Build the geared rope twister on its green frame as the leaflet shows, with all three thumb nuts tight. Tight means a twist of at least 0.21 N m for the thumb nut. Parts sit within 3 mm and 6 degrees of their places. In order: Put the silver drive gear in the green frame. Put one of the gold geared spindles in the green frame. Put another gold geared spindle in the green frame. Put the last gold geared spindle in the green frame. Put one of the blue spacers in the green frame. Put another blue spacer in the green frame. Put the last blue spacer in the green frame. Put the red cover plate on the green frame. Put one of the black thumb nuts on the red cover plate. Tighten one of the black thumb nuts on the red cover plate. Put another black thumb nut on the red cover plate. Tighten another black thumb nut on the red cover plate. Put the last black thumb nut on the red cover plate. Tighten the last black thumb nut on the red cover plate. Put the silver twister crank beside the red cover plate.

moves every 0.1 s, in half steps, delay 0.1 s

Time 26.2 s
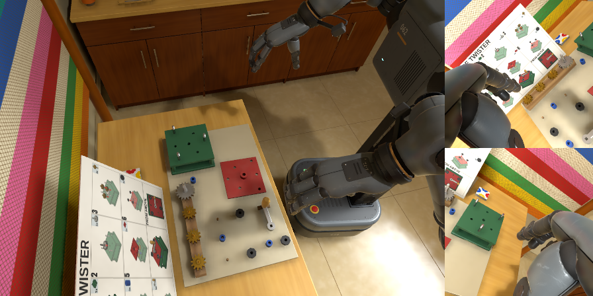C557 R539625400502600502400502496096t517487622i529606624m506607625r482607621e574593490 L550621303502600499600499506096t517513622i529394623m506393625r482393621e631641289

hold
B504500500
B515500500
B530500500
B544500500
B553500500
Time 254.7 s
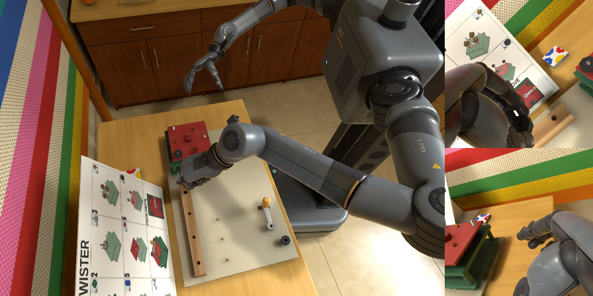C557 R487677432514561422401504486096t517487622i529606623m506607625r482607621e573639528 L485665335501600500598499519018t516472623i525437625m506437624r486458557e578602285

L469490545500466500500
L474496545500466500500
L476498545500466500500
L478500544500468500500
L478498544498468501500
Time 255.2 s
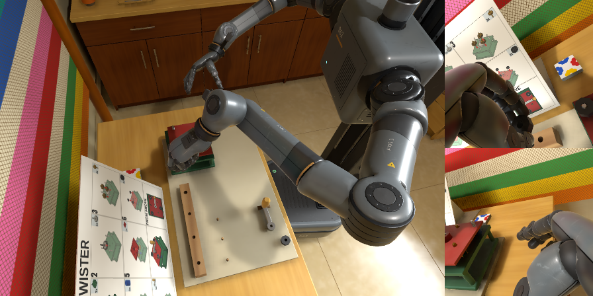C557 R487677432514561422401504486096t517487622i529606623m506607625r482607621e573639528 L478663347502600501587498549018t516472623i525437625m506437624r487458557e559609293

L480500543498466501500
L478498544500466500500
L479500546500466500500
L479498546500468500500e446506557
L480500543500468500500
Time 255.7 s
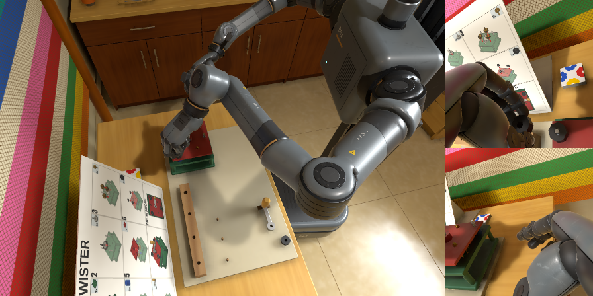C557 R487677432514561422401504486096t517487622i529606623m506607625r482607621e573639528 L472663360502600501567498574018t516472623i525437625m506437624r487458557e543614307

L481500542500466500500
L483502541500466500500e456496565
L484502543498468501500e460482565
L486504542498468501500e466478563
L489506540500466500500e472482562
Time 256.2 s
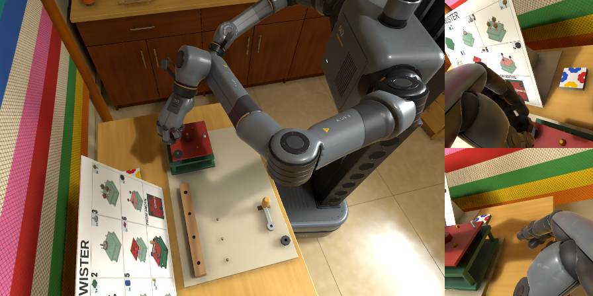C557 R487677432514561422401504486096t517487622i529606623m506607625r482607621e573639528 L467664372501600501541499591018t516472623i525437625m506437624r486458557e532612325

L490504537500466500500e477480561
L492506536500468500500e479484565
L492506536500468500500e483484564
L492506536500466500500t503482495e487486567
L492510533500466500500e488492568
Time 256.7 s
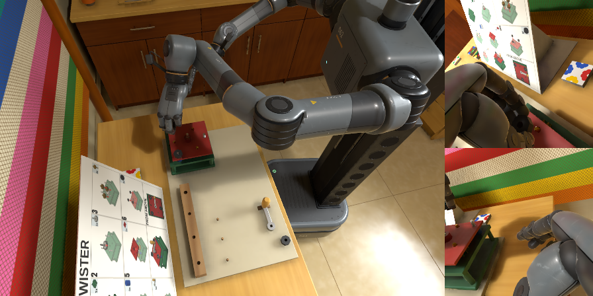C557 R487677432514561422401504486096t517487622i529606623m506607625r482607621e573639528 L465665382501600501511499599018t516472623i525437625m506437624r486458557e527607342

L493516530500468500500e493496565
L496524524500474500500e497496556
L499532517500482500500e499502543
L499528510501490502500
L498524504e499500517
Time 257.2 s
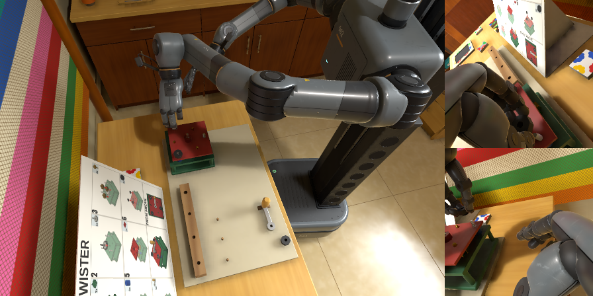C557 R487677432514561422401504486096t517487622i529606623m506607625r482607621e573639528 L463671389501600501487499599018t517472623i525437625m506437624r487458557e526608356

L498518501t502485496i499509497m500506497r500499499
L501510502t502487497i499508498m500506498e498494508
L500506500t502488497m500505498
L500502500
hold
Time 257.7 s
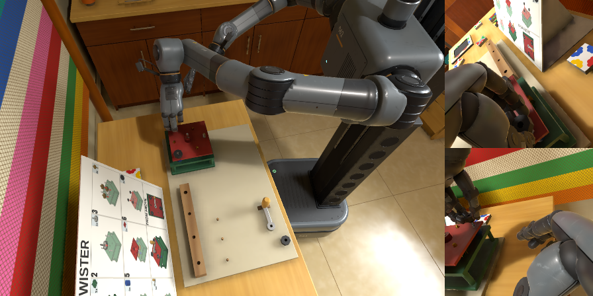C557 R487677432514561422401504486096t517487622i529606623m506607625r482607621e573639528 L463675390500600502486498599019t517472623i525437625m506437624r486457556e527607358

hold
L502502499
hold
L502502499
L502502499
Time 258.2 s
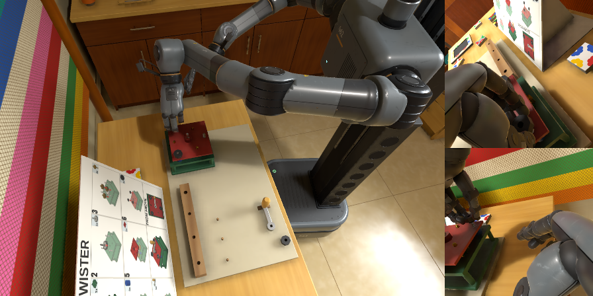C557 R487677432514561422401504486096t517487622i529606623m506607625r482607621e573639528 L463675390500600502486498599019t517472623i525437625m506437624r486457556e526607357

L500502500
L500504500
L500504500
L500504500
hold
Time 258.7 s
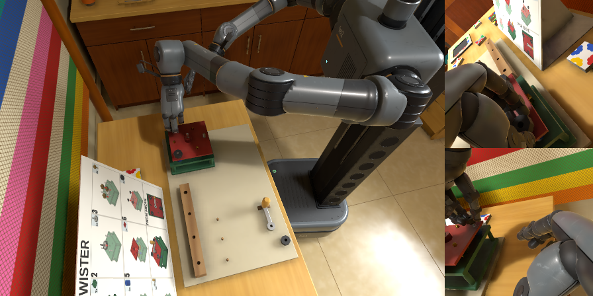C557 R487677432514561422401504486096t517487622i529606623m506607625r482607621e573639528 L463676390500600502486498599019t517472623i525437625m506437624r486457556e526607357

hold
hold
L502502499t501488497
L502504499t501489497m500504498
L500506500i500507497
L498506501
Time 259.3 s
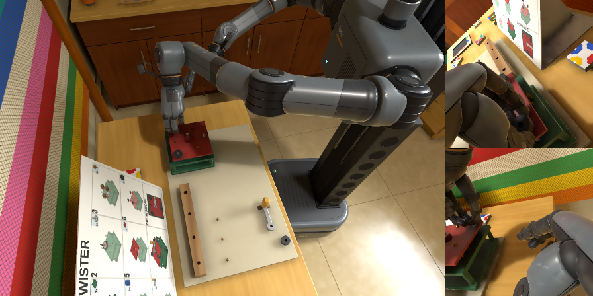C557 R487677432514561422401504486096t517487622i529606623m506607625r482607621e573639528 L463677389500600502486498599019t517473623i525437625m506437624r486457556e526608357

L500506500
L500506500500502500500
L500506500500512500500t501487497i499508498m500505499
L500504500500524500500t501485496i499509498m500506498
L500504500500540500500
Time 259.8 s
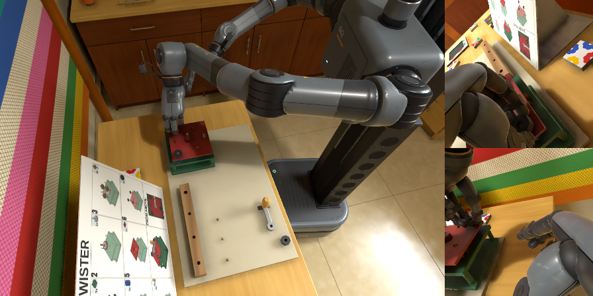C557 R487677432514561422401504486096t517487622i529606623m506607625r482607621e573639528 L463678389500600501495499600019t517472623i525437625m506437624r486457556e526607355

L500504500499554498500
L500504500499558498500e507474454
L500504500502558499500
L500504500502560499500
L499504498500560500500
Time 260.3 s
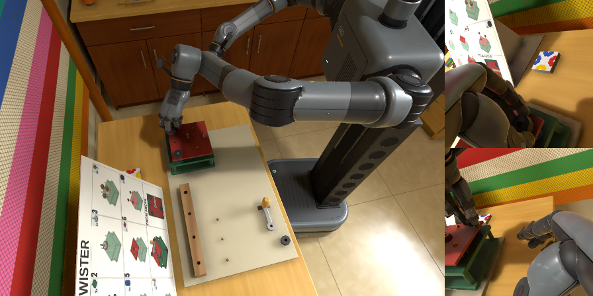C557 R487677432514561422401504486096t517487622i529606623m506607625r482607621e573639528 L463678389501600501545499589018t516472623i525437625m506437624r486457556e528601343

L501504497500558500500e513480452
L502504499500558500500
L500504500502560499500
L499504498502560499500
L501504497500560500500e519488455
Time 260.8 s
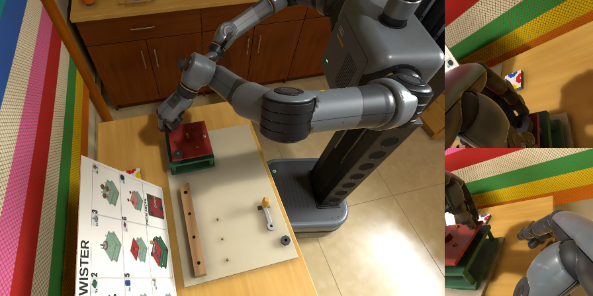C557 R487677432514561422401504486096t517487622i529606623m506607625r482607621e573639528 L463678388501600500585499553018t516472623i525437625m506438624r486457556e532598330

L501504497500558500500
L499504498499558498500
L501504497500560500500
L501504497502560499500e520496464
L501504497502558499500
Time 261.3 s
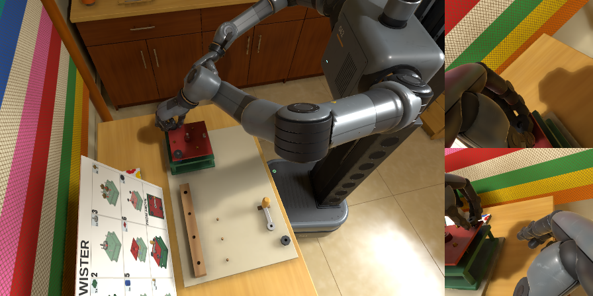C557 R487677432514561422401504486096t517487622i529606623m506607625r482607621e573639528 L463678388501600499600499501018t517472623i525437625m506438624r486457556e537596320

L501504497500558500500
L499504498500560500500
L499504498500560500500e509482495
L500504496500558500500
L500504496500556500500
